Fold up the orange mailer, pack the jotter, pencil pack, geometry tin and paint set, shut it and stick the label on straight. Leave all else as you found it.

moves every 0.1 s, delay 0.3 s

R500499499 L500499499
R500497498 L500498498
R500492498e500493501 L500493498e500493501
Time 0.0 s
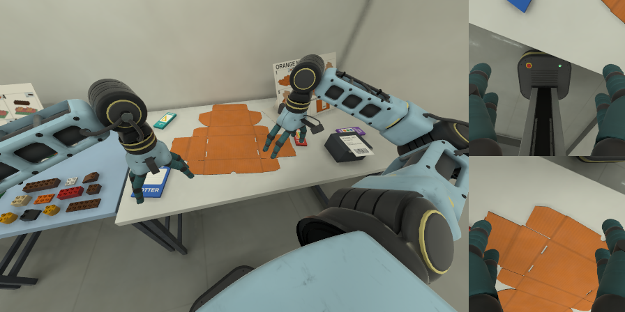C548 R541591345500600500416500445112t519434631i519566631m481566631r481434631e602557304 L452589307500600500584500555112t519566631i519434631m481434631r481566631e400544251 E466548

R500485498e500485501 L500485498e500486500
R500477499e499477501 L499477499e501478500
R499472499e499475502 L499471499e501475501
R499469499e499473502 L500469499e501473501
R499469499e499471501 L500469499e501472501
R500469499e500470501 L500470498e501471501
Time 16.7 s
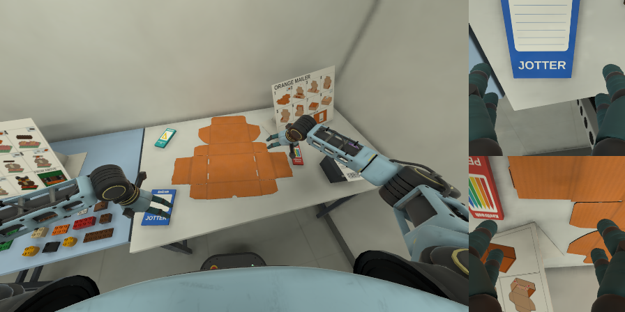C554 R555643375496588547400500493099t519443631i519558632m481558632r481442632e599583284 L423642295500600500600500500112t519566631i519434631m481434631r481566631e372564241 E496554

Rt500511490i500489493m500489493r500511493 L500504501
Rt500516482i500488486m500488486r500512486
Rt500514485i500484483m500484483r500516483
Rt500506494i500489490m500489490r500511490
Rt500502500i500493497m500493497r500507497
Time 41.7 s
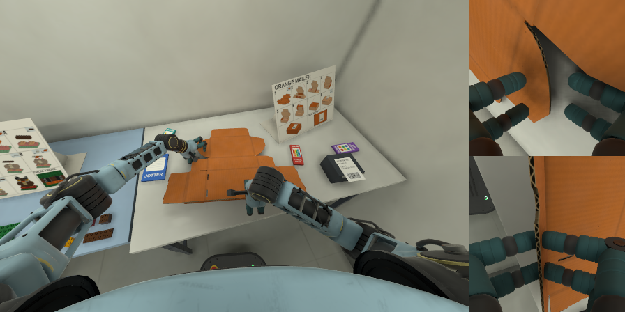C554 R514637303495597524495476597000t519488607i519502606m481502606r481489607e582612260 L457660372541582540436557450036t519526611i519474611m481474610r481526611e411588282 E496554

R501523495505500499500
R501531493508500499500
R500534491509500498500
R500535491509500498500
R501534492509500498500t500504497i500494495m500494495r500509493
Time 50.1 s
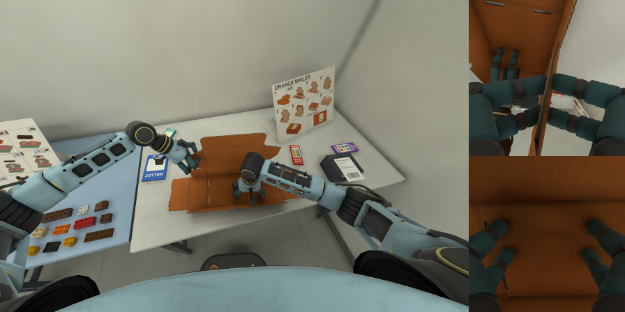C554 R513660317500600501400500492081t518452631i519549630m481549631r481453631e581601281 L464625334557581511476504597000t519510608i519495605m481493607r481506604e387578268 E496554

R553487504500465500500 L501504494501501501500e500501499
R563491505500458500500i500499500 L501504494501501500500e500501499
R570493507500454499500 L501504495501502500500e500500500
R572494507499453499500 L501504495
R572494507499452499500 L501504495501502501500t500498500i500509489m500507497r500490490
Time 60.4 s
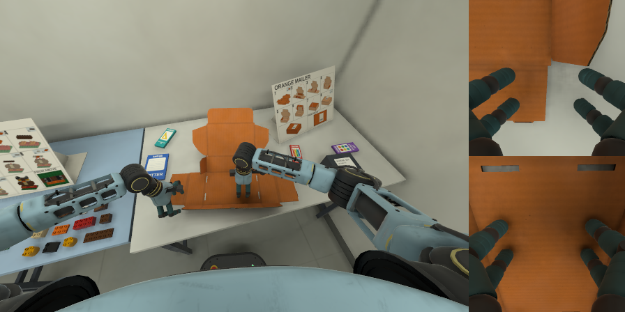C554 R508660326500600500502500400080t519452631i519548631m481548631r481452631e575594291 L440657304526597501502501400060t519538620i519462620m481462620r481538620e378575252 E496554

Rt499500501 L522500506e509508515
L515499515
L509498525
L507493533
L508488538
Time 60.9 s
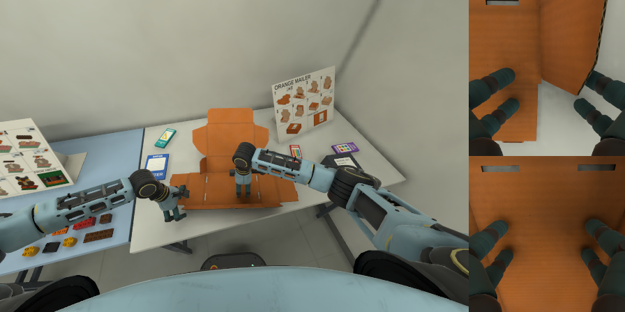C554 R507660326501600500502500400080t519452631i519548631m481548631r481452631e574594291 L447660302526597501502500400060t519538620i519462620m481462620r481538620e380578254 E496554

L516485537
Ri500500499 L525484533
L535487525
L542491515
L544497503
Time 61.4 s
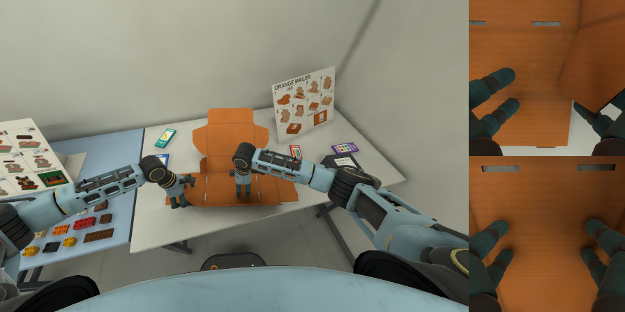C554 R507660326501600500502500400080t518452631i519548631m481548631r481452631e574594291 L451657315526597500502500400061t519539620i519462620m481462620r481538620e386581263 E496554

Rt500500499 L543502493t500499500
L536506484t500499500
L529507480e510507505
L518506482
L508503489
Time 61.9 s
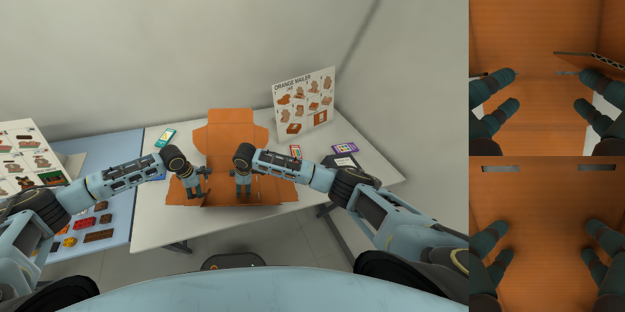C554 R507660326500600500502500400080t519452631i519548631m481548631r481452631e574594291 L466654321526597500502500400060t519538620i519462620m481462620r481538620e395585272 E496554

Ri500500501 L492495506
L476487520
L458484524
L446487517t500493494i500508494m500508494r500493494
L439493501504500503500
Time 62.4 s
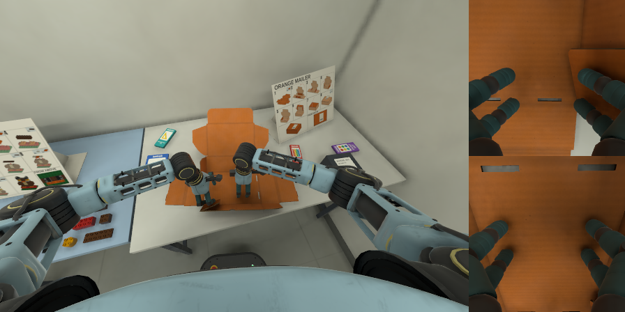C554 R507660326500600500502500400080t519452631i519548631m481548631r481452631e574594291 L473656315526597501502500400059t519537620i519462620m481462620r481538620e397587273 E496554

L438498486509499507500t500493494i500508494m500507494r500493494
L442504468516498514500t500496496i500505496m500505495r500494495
L450508457522497519500t500495498i500507498m500507498r500493498
L462510456525497519500t500499499i500502498m500502498r500498498
L473511464525497516500t500496499i500506498m500506498r500494498
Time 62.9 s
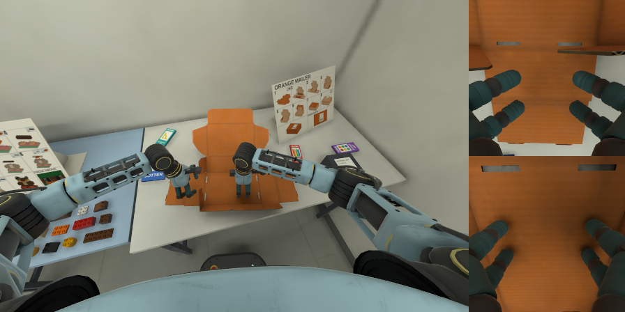C554 R507660326500600500502500400080t519452631i519548631m481548631r481452631e575594290 L452651320524597504503504400045t519530614i519469615m481469615r481531615e387580265 E496554

L485516478527497510500t500501500i500498500m500498500r500502500
Ri500501500 L493521489528498506500t500501500i500498500m500499500r500501500
L499518495522500502500r500502500
Li500499500
hold
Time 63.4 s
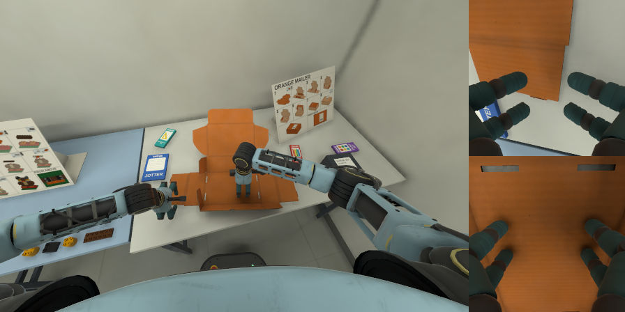C554 R507660326500600500502500400079t519452631i519548631m481548631r481452631e574594291 L435656307500593537502537407035t519526612i519475612m481475612r481525612e377575248 E496554

L501501500502500500500
hold
hold
Ri500501501
R498498501t500495500i500507500m500506500r500494500
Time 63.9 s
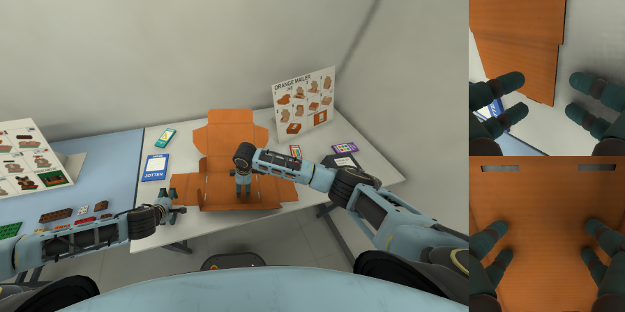C554 R507660326500600500502500400080t519452631i519548631m481548631r481452631e574594291 L435660306499584554502554416039t519528612i519473612m481473612r481527612e377577244 E496554

R493484505i500508500m500507500
R489475514i500509500r500493501
R489473524i500503500m500502500r500497500
R490481531i500499500r500499500
R492489534m500499500r500501500
R494497531
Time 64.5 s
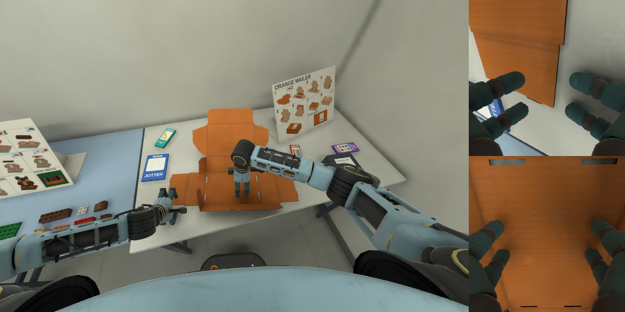C554 R506656327500600500502500400091t519448631i519554631m481554631r481447631e573593292 L435660306499584554502554416039t519528612i519473612m481473612r481527612e377577243 E496554

R497503525
R499508517
R500511512
R500510508 L501499505
L501499516
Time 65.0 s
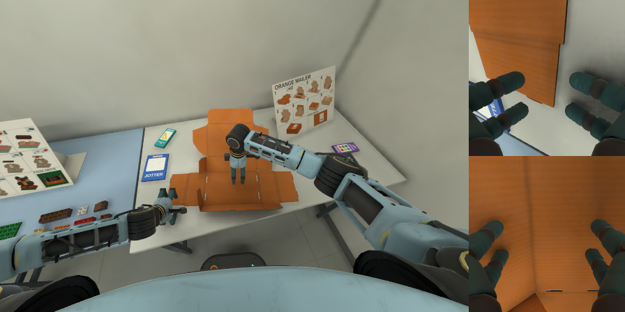C554 R502652340501600499503499400090t519447631i519554631m481554631r481446631e565589296 L435660305499584554502554416039t519528612i519473612m481473612r481527612e377577243 E496554

L501500526
L500500532e506504518
R501496496 L500500527
R502490490 L500499517
R503487482 L501499507
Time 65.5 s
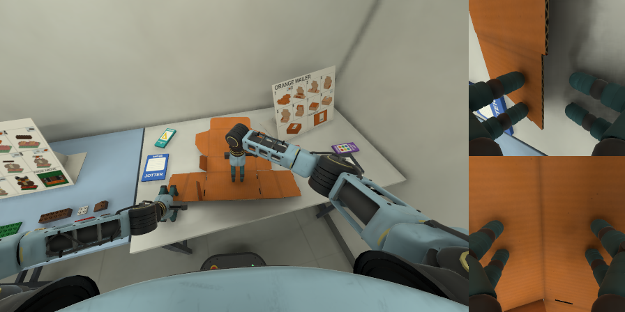C554 R502655344500600500503500400090t519447631i519554631m481553631r481447631e561589297 L435660310499584554502555416039t519528612i519473612m481473612r481527612e378578245 E496554

R506489476
R510496469
R514503462
R516512461
R515520467
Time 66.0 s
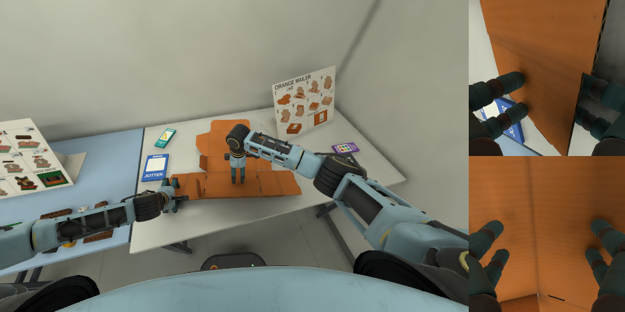C554 R503652339500600501503501400090t519447631i519554631m481553631r481447631e566589296 L435660317499584554502554416039t519528612i519473612m481473612r481527612e379579249 E496554

R511524478
R507524489
R503519495 L502495501499508501500
L505489502496522503500
L509481504494536504500t500499499
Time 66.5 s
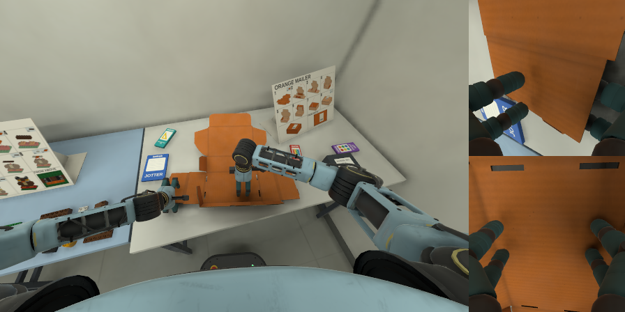C554 R508657326500600501503501400090t519447631i519553631m481553631r481447631e575593291 L435660317499584554502554416039t519528612i519473612m481473612r481527612e379579249 E496554

Rr500501500 L512476505492544502500
L515473506492547500500
Rt500500501r500502500 L516472506493547497500
L517472507495548496500t500498499
L519472507498548496500t500498499
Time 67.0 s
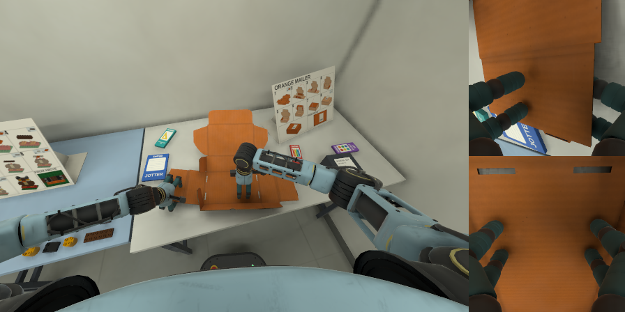C554 R508660326500600500502500400090t519447631i519553631m481553631r481446631e575594291 L437656318512587548473550417040t519528613i519473612m481473612r481527612e377574250 E496554

R502508499500500500500 L522471507501548496500
Rm500501500 L525471507503548498500
L530470508503546500500t500499499
L534470510503543503500e516499536
L540471511501534505500e522499543
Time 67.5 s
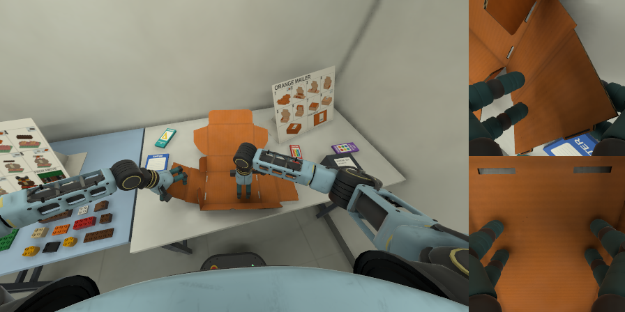C554 R508660326500600500502500400090t519447631i519553631m481553631r481447631e575594291 L445646320539588525428547449039t519527612i519473612m481473612r481527612e376567254 E496554

L546473511499522508500e527497547
Rt500499500 L551478509497511508500
L553483506498504507500
L551491503499501505500
Rm500501501r500500501 L547498502
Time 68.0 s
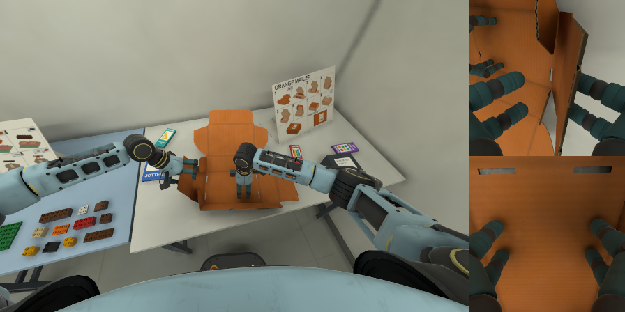C554 R508660326500600500502500400090t518447631i519553631m481553631r481447631e575594291 L458634323544590504410544496038t519527611i519473612m481473612r481527612e383567268 E496554

L540505501
L532510501t500501501
L513504500500500503500t500508506i500494505m500494505r500507505
L485491499500500507500t500509507r500508506
L466474498501505514500t500506505r500509506e488475497
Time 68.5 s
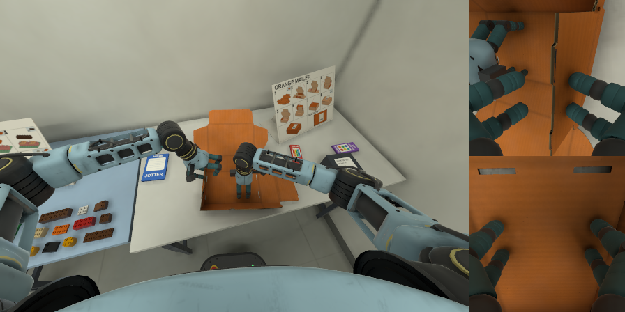C554 R508660326500600500502500400090t518447631i519553631m481553631r481447631e575594291 L478631325537593501407537498038t519527611i519473612m481473612r481528612e395568282 E496554

L460460496503514520500r500506504e491469500
L468461496503518520500t500499499m500499500r500504502e497469504
L482473497502514514500t500499499r500502501e499481503
Rt501498500m500502500 Lr500500499
Lr500497498
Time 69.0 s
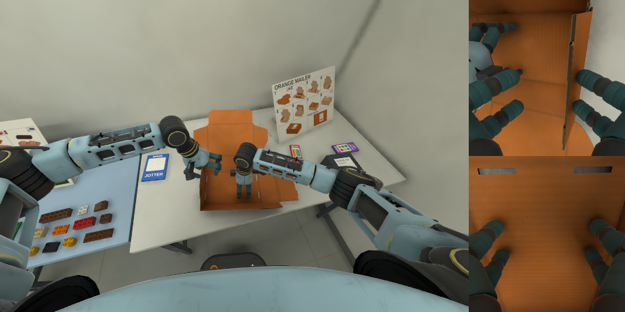C554 R508660326500600500502500400090t518447631i519553631m481553631r481447631e575594291 L473626324526597501403526503052t519535618i519467617m481467617r481536618e395563283 E496554

Lr500496498
Rt500499500i500499500
Rr500500499 L500500500
hold
hold
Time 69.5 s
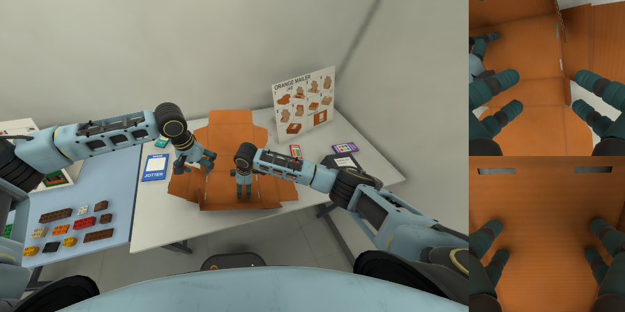C554 R508660326499600500502500400091t519446631i519553631m481553631r481447631e575594290 L468619323514599500402514516051t519534617i519467617m481467616r481535617e395559284 E496554

L500501501
Rt499500500
Rm500502499
Rt500501500
hold
Rm500502500r500500501
L502501498501502501500t500493495i500506495m500506495r500493495
L506505488506513503500t500496497i500502499m500503499r500498499
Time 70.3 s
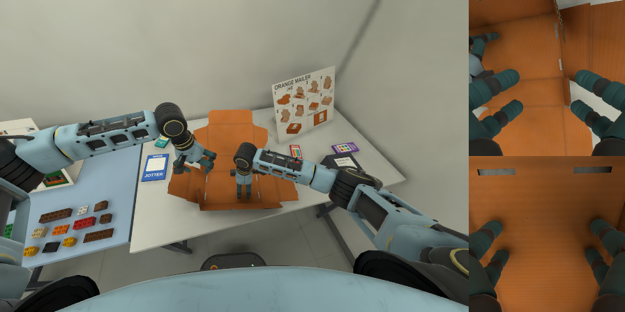C554 R508660326500600500502500400091t519446631i519553631m481553631r481447630e575594290 L468620324514599500402514516051t519534617i519467617m481467616r481534617e395559284 E496554

Rt500501501 L510510477511525507500t500493498i500511497m500511497r500489497
Rt500502501 L513514468516534509500t500497497i500504496m500504496r500496496
Ri500498501 L514516464517538510500i500503496m500502496r500497496
Rm500501501 L515518463517540511500m500499497
L515520464517540511500t500498498i500501498m500501498r500499498e510504507
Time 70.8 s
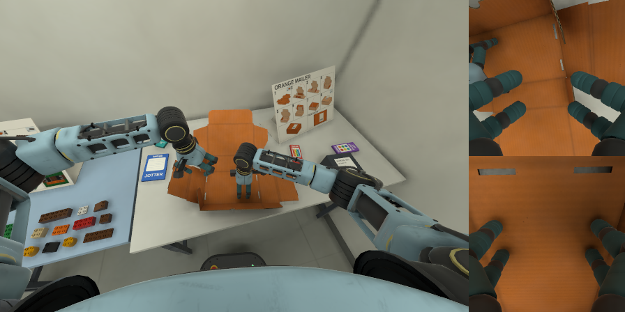C554 R508660326500600500502500400091t519446631i519553631m481553631r481447631e575594290 L469621321511599504404510527042t519529613i519471615m481471614r481530615e395559284 E496554

L515524466516540513500i500502498r500498498e517504512
Ri500498501 L515529467515539515500t500497499i500505498m500506498r500495498
L516533468514539517500t500492495i500512493m500512493r500488493
L516536469513539518500t500498498i500503498m500503498r500497498
Rt499503500m500501500 L514535472513537517500t500502500i500497500m500497500r500503500
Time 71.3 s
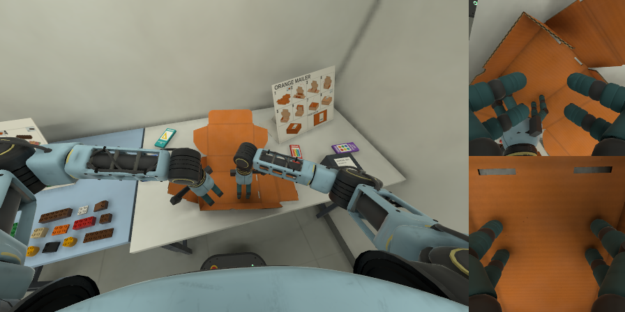C554 R508660326500600500502500400091t519446631i519553631m481553631r481447631e575594291 L474629307504597525434484573034t519525610i519475610m481475610r481525611e398560286 E496554

L512533477512533516500t500504502i500494503m500494503
L508528488507523511500
L505525500i500498501r500502501
Rt500502501 L502526512498504502500
L500527519496501500500t500495500i500505500m500505500r500495500
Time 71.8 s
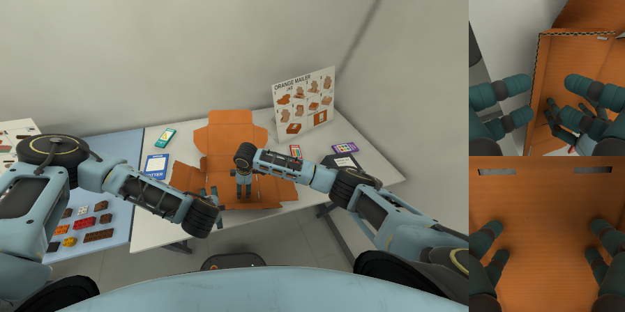C554 R508660326500600500502500400090t518447631i519553631m481553631r481447631e575594291 L480643295499590543486458590029t519523608i519478608m481478608r481522608e413566293 E496554

L499520519493500499500r500495500
L499510514490500499500t500495500m500505500r500495500
L500502510488500499500t500495500i500505500m500505500r500495500
Rt501502500r500499500 L500499508487500499500t500495500i500505500m500505500r500495500
L501498507487500499500t500495500i500505500m500505500r500495500
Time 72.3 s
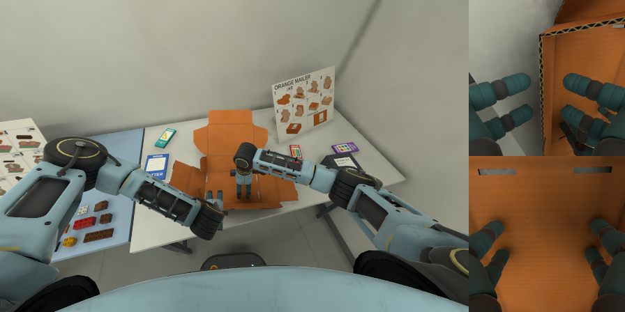C554 R508660326500600500502500400090t518447631i519553631m481553631r481447631e575594291 L481654299499591542498458591025t519520609i519479609m481479609r481521609e416569294 E496554

Rt501501500i500497500 L500498507487500499500t500495500i500505500m500505500r500495500
L500498507487500499500t500495500i500505500m500499500r500495500
L500498508487500500500t500495500i500501500r500495500
Ri500497501 L500498508487500500500t500495500i500499500r500495500
Rm500501500 L501499508487500500500t500495500r500495500
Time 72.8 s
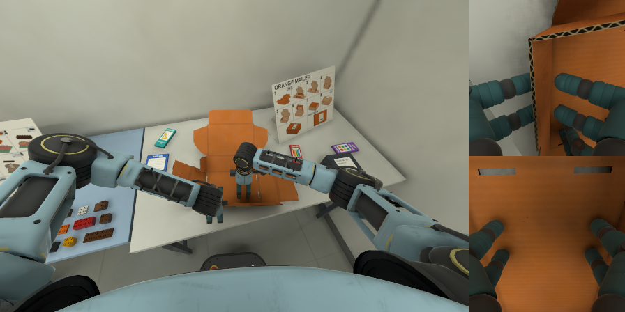C554 R508660326500600500502500400090t519447631i519553631m481553631r481447631e575594291 L481654302500597525498475597012t519513609i519486609m481486609r481514609e414566294 E496554

L501499507487500499500t500495500r500495500
L501499507487500499500r500495500
L500499505490500499500t500499498i500505497m500505498r500497498
Rt501501501 L500500504493500500500t500496495i500512492m500511493r500493493
L500504502496500500500t500493492i500517487m500516488r500489488
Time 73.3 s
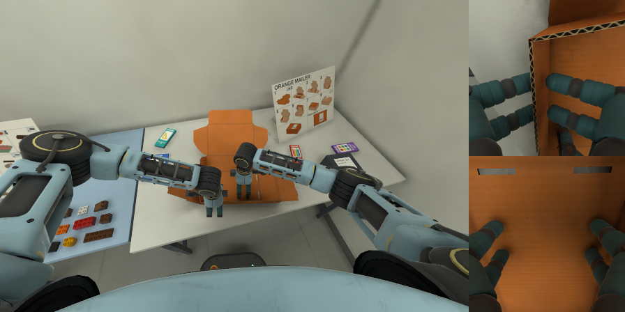C554 R508660326500600500502500400090t519447631i519553631m481553631r481447631e575594291 L481654305500600507498493600005t519506609i519485610m481484609r481507609e413564294 E496554

R502504499 L500508502497500500500t500492493i500516487m500515488r500489489
R503486499 L501507501i500514489m500512491r500490491
R505464500t500506500i500493500m500495500r500506500 L500506501t500494496i500513490m500511492r500491493
R508444500t499511496i500489494m500488495r500512496e515480510 Lr500491494
R511439499500502500500t499510494i500490492r500512495 Lm500510493
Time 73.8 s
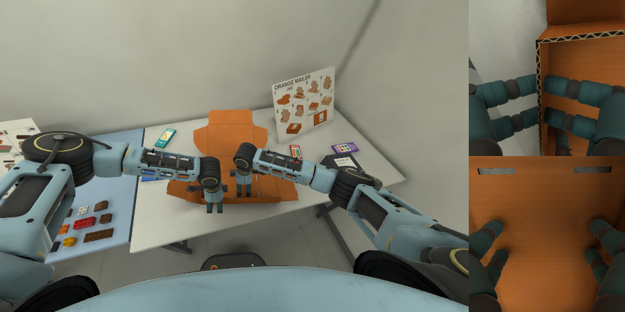C554 R508660326500600500502500400090t519447631i519553631m481553631r481446631e575594291 L481654306501600497498503600000t519503605i519490607m481490606r481503605e414565294 E496554

R514452498499514501500t500509490i500494494m500490491r500511489
R515468497497528502500i500496494r500506493
R517482496495539503500t500509499i500487498m500486498r500514498
R519489495495544504500t500501497i500498495m500498496r500501497
R520492494495546504500t500504499i500493500m500493499r500507499
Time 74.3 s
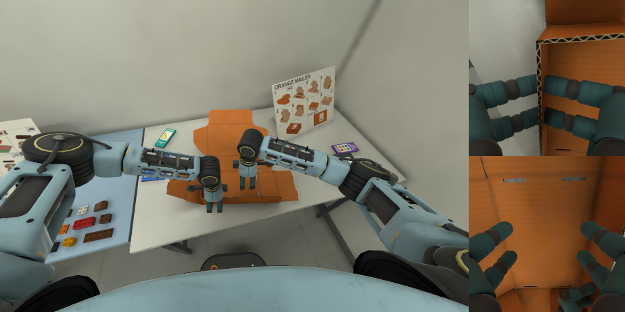C554 R511642325500600501498501400066t518459626i519541626m481541626r481458626e581588293 L481654306501600496498504600000t519503605i519490606m481490605r481503604e414565294 E496554

R522494493496546504500t500507497i500489498m500489497r500511496
R522495493495546504500t500498499i500503498m500504498r500496498
R523495493495545504500
R522495492495545504500
R522496492496545503500
